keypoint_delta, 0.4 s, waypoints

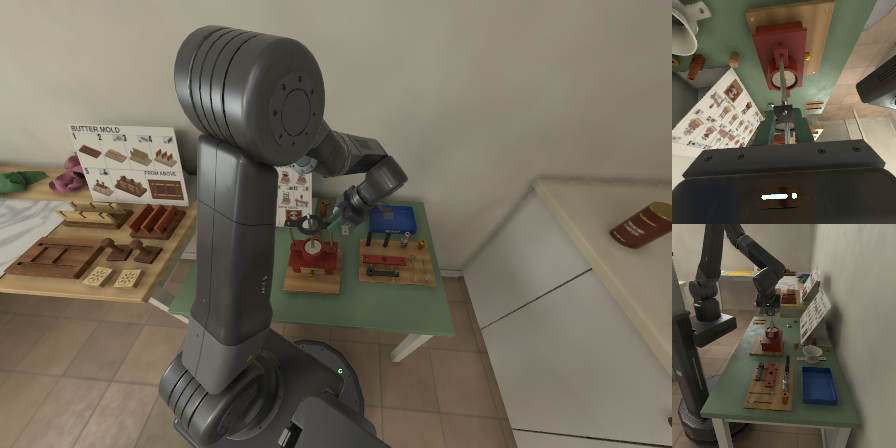R -11 520 432, -59 80 5, -9 0 -100, 25. Base. Head -61 50. Camera 775, 0 77 64, 100 0 0

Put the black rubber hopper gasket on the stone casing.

R500506499498501476502501525 B500500500
